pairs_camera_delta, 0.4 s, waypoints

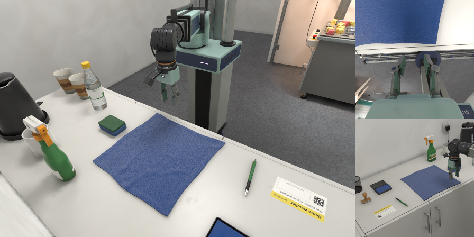R -30 -74 785, 5 78 62, -80 -34 50, 44. Camera 1375, -5 -78 -62

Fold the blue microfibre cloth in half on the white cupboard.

position x=-61 y=+22 z=+45 rotation rx=+0.1 ry=+0.4 rz=+0.3
